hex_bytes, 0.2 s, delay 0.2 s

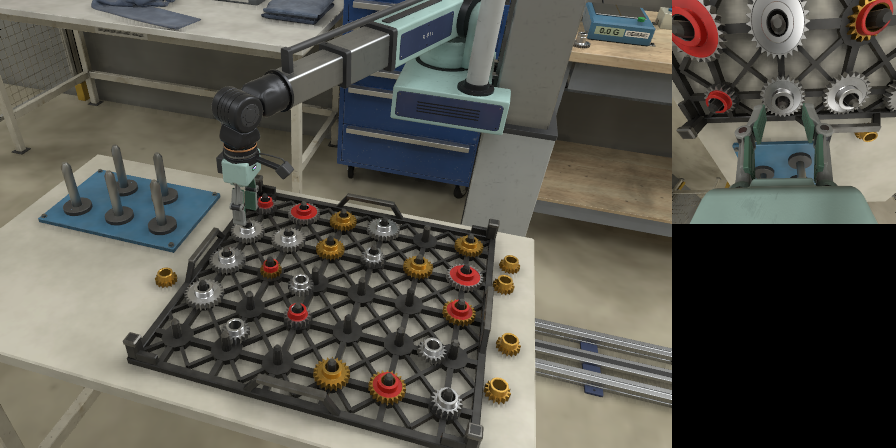R -164 661 916, 0 100 0, -28 0 -96, 47. Base. Camera 736, 2 60 80, 100 -4 0

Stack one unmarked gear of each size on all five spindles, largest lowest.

80680782E80080080081D800800800
